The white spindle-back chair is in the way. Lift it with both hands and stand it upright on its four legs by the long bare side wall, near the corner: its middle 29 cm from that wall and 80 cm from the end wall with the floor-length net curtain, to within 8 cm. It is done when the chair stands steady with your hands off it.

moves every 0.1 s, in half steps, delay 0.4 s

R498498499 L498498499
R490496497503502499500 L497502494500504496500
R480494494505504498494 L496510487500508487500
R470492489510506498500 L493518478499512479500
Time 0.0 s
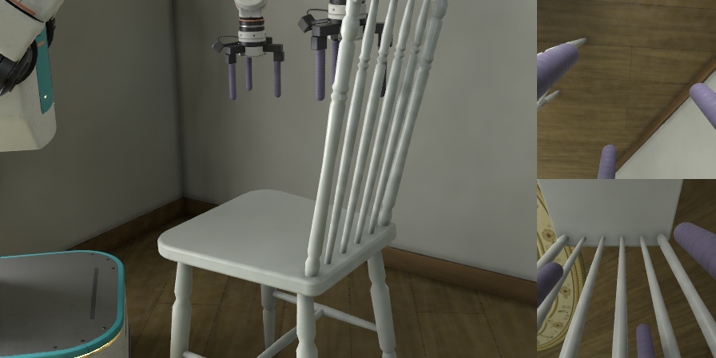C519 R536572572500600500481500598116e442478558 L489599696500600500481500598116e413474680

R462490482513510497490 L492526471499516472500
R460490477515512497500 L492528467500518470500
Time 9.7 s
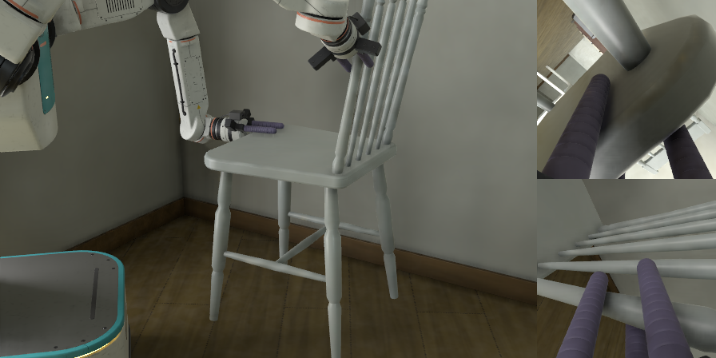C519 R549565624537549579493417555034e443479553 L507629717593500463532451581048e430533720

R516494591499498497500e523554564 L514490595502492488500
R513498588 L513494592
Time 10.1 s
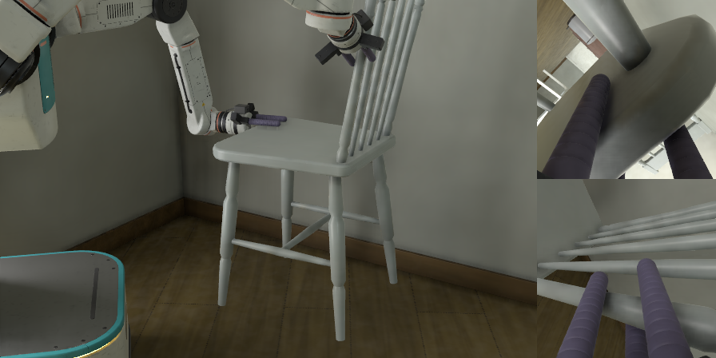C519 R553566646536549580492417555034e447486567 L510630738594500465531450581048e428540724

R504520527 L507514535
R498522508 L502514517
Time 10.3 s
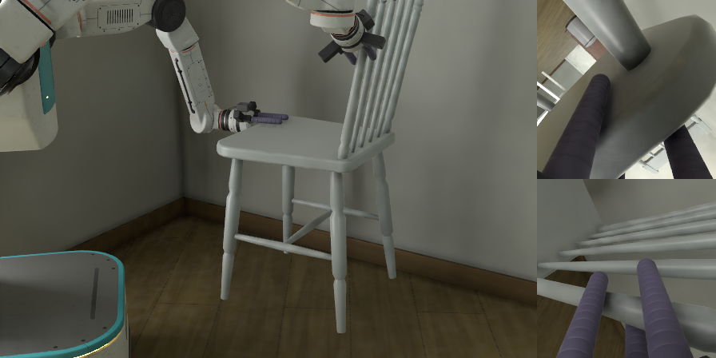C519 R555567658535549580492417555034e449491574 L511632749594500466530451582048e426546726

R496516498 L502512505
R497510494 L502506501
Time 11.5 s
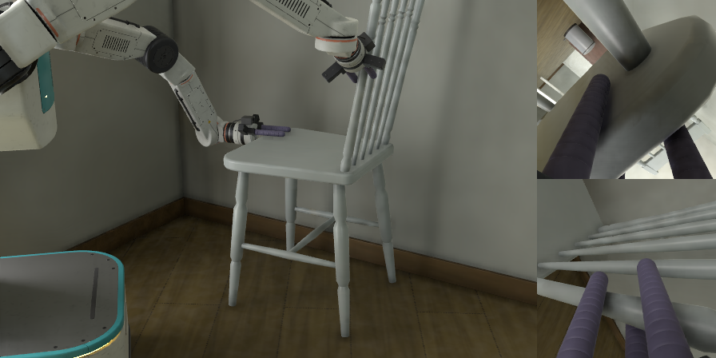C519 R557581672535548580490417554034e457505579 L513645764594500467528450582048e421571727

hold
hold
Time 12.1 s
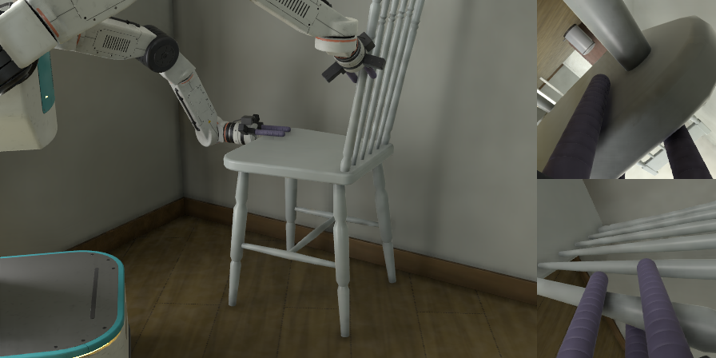C519 R557581672535548580490417554034e456505579 L513645764595500467528450582048e421571727

hold
hold
hold
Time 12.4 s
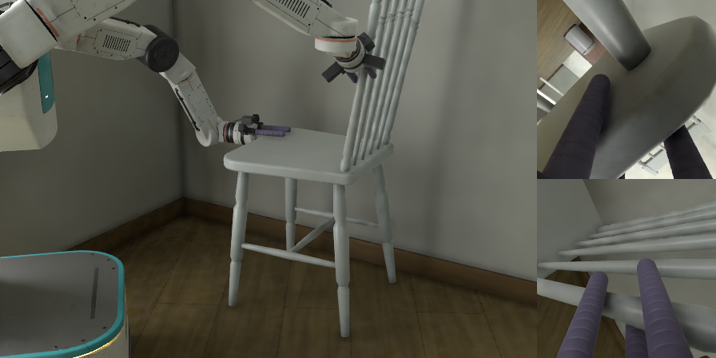C519 R557581672535548580490417554034e456505579 L513645764595500467528450582048e421570727

hold
hold
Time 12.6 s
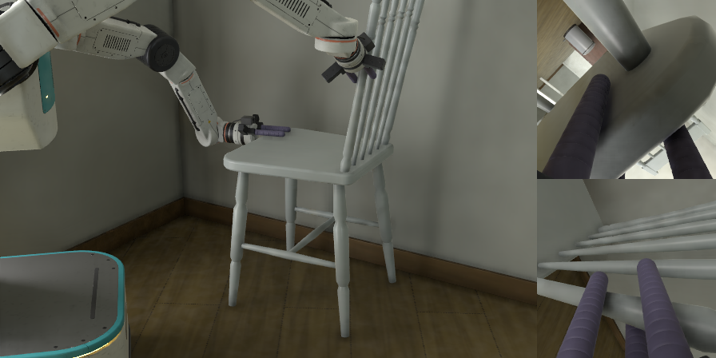C519 R557581672535548580490417554034e456505579 L513645764595500467528450582048e421570727

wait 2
R495494497500500500540 L497492496500500500540
R495494497500500500540 L497492496500500500540
R496494495500500500540 L497492496500500500540
R496510495499500502533 L495506497501500503540
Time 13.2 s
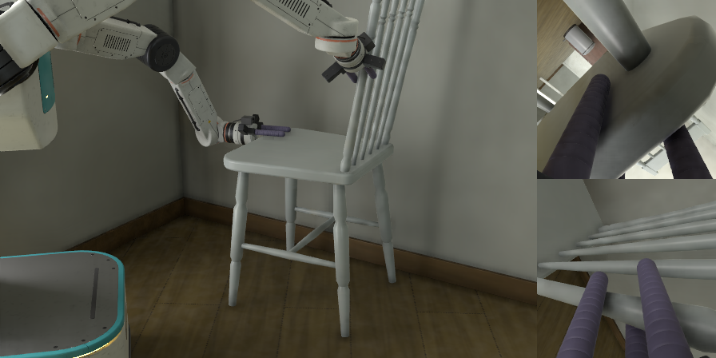C519 R557581672535548580490417554034e456505579 L513645764595500467528450582048e421570727

R498512499 L496508498499500502528
L496500498500500500500
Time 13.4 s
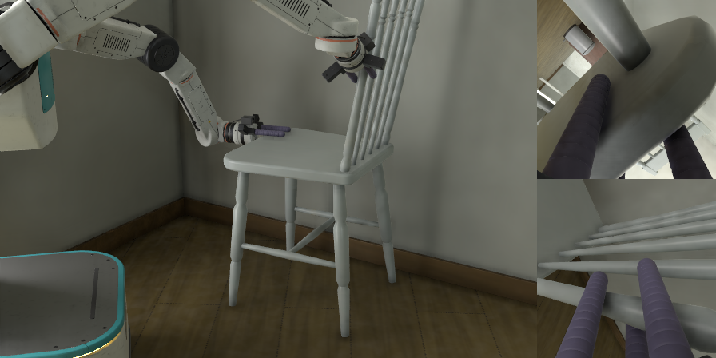C519 R557580672535548581490416554042e456505579 L513645764595499467528450582054e421570727

hold
hold
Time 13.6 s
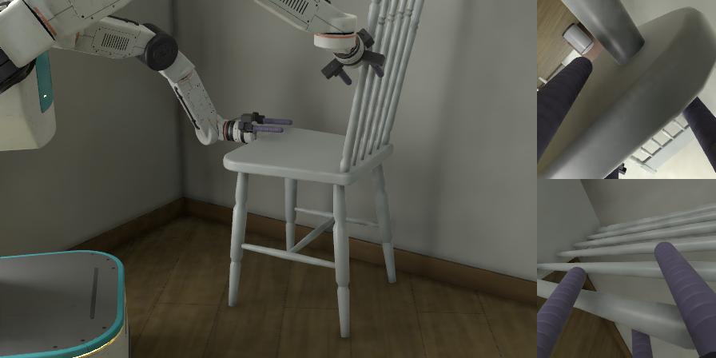C519 R557579672535548581490416554080e456504579 L513644764595499467528450582088e421570727

hold
R490492488 L484498505500498500500
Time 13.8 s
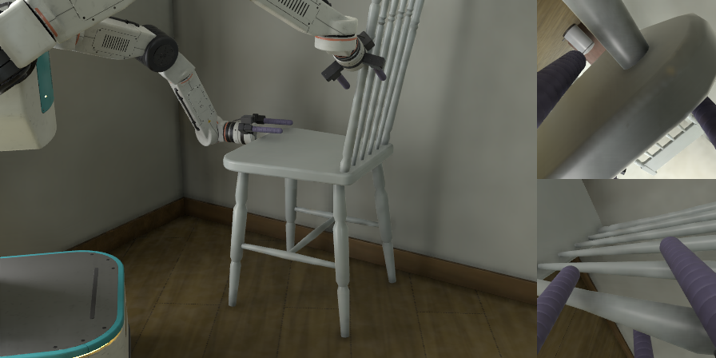C519 R557580672535548581490416554086e457505579 L513645764595500468528450582114e421571727

R483486476 L462498516
R476476463500498500500 L444494525
R470468453 L433494529
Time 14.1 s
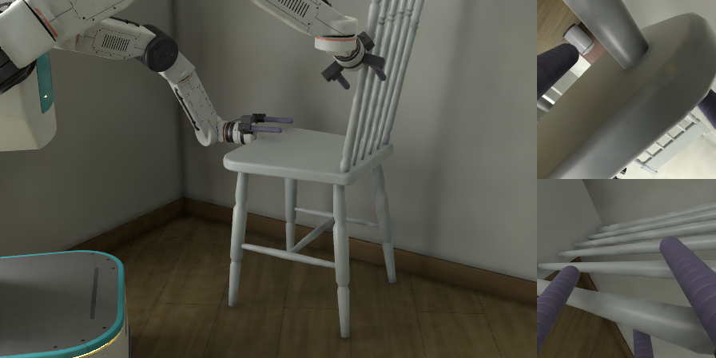C519 R557580672535548580490417554086e457505579 L513645764595500468528450582116e421571727

R468468449500498500500 L432494532498500499500
R464472452497496501530 L432494530
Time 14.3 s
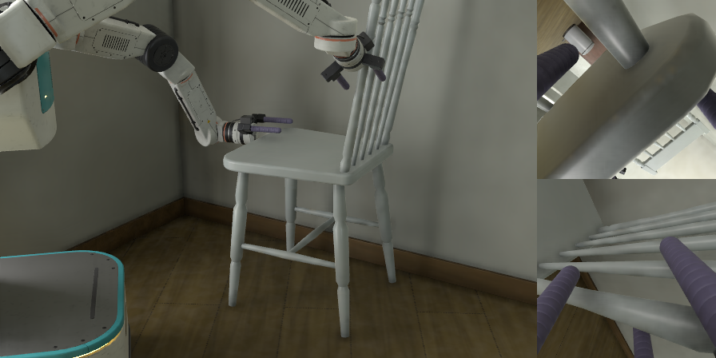C519 R557580671534548580490417554086e456504579 L512645764595500468527450582116e421570728

R466478462497494501500e481468485 L444496525
R471482474 L461496518
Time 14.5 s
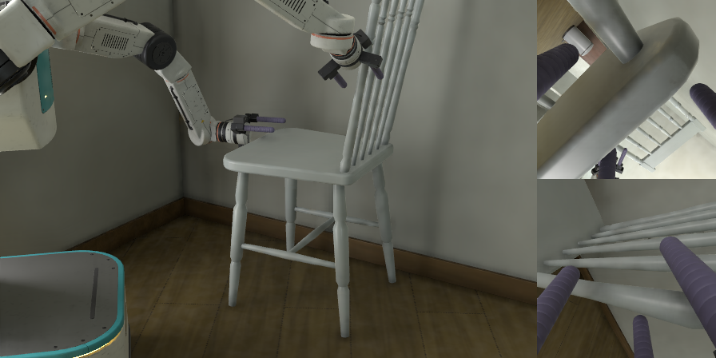C519 R554578668534548581490417554086e455500576 L506645767595500469527450582116e419569730

R482492486499498502500 L477496510
R492496494
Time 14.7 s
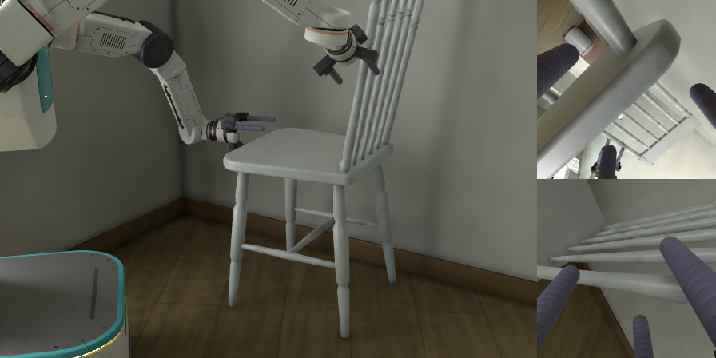C519 R551574662534548581490417554086e453494571 L498645771595499469527451583116e416569732

hold
hold
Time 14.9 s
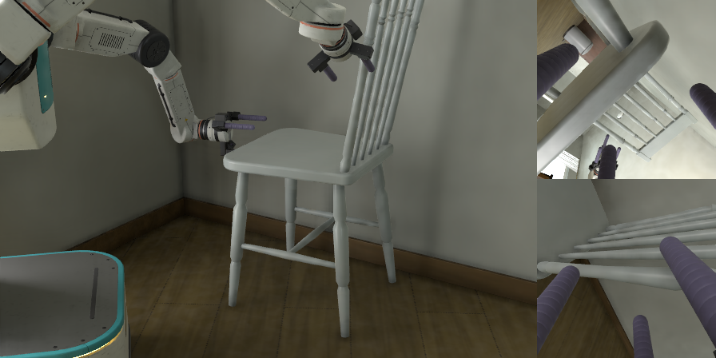C519 R547572658533549581489417555088e450490568 L492645774595499469527451583116e414569734

hold
hold
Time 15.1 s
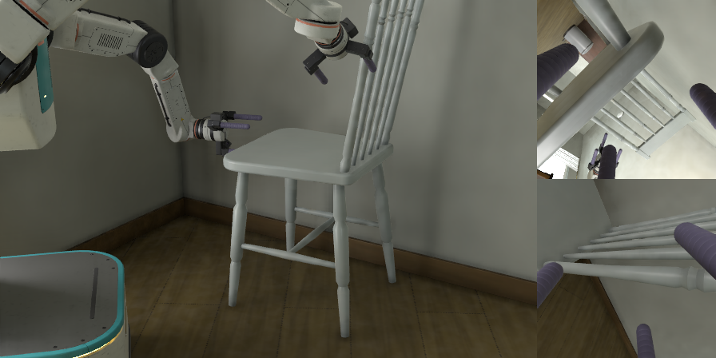C519 R545571656532549581489417555116e449488567 L489645776595499469527451583116e413569735

hold
hold
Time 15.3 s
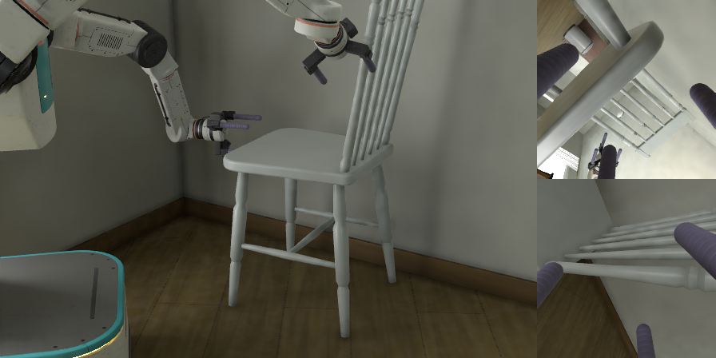C519 R545571656531550581489417555116e449487567 L489645776595499469527451583116e413569735

R500498496 L499494497
hold
R498498495 L499494497
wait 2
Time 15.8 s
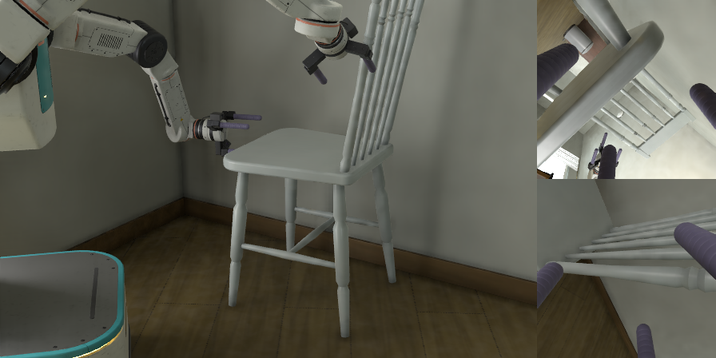C519 R545571656531550581489417555116e449487567 L489645776595499469527451583116e413569735

hold
hold
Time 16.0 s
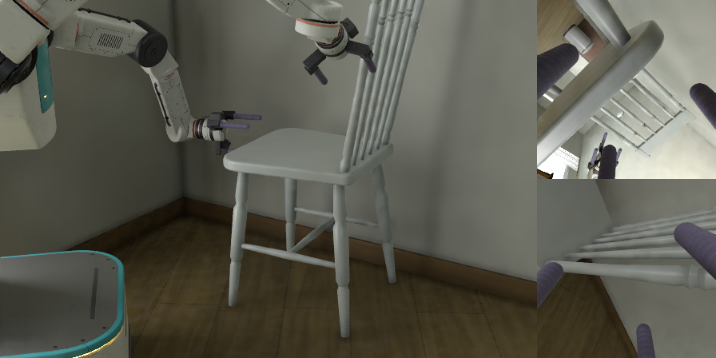C519 R545571656531550581489417555116e449488567 L489645775595499469527451583116e413569735

hold
hold
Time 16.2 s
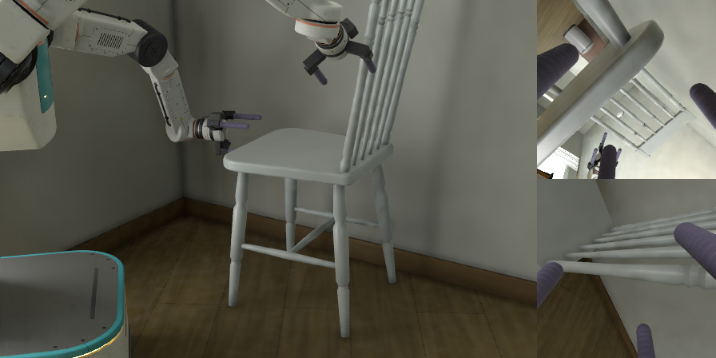C519 R545571655531550581489417555116e449487567 L489644775595499469527451583116e413568735

hold
hold
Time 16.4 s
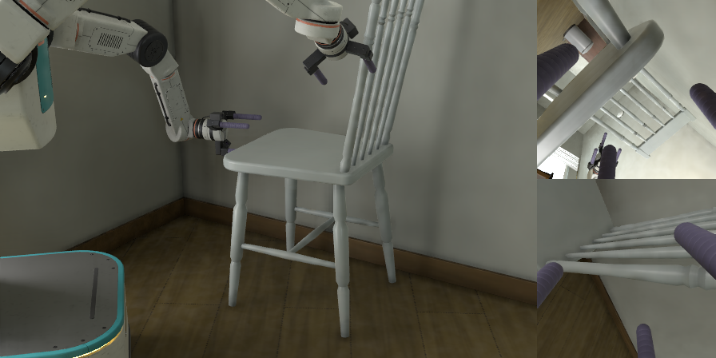C519 R545571655531550581489417555116e449487567 L489644775595499469527451583116e413568735

hold
hold
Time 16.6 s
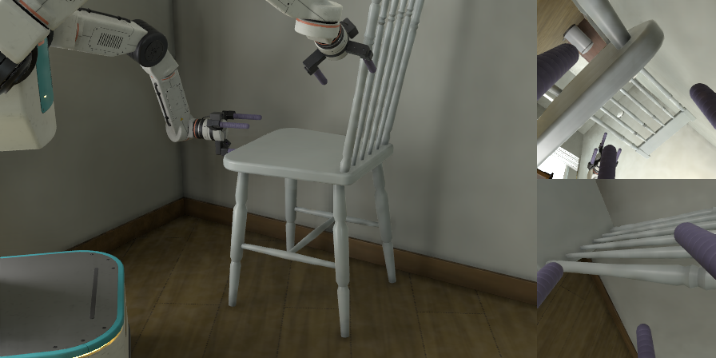C519 R545571655531550581489417555116e449487567 L489644775595499469527451583116e413568735

hold
hold
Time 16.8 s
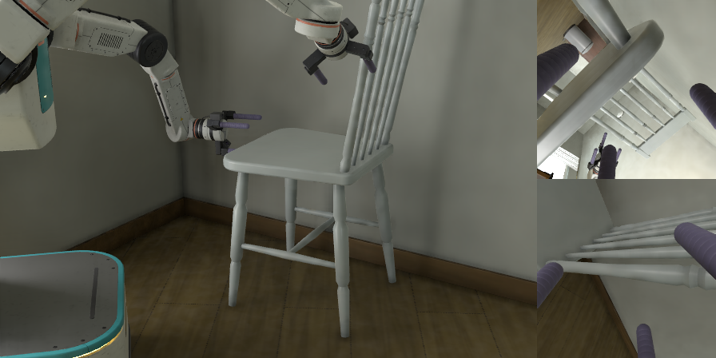C519 R545571655531550581489417555116e449487567 L489644775595499469527451583116e413568735

done
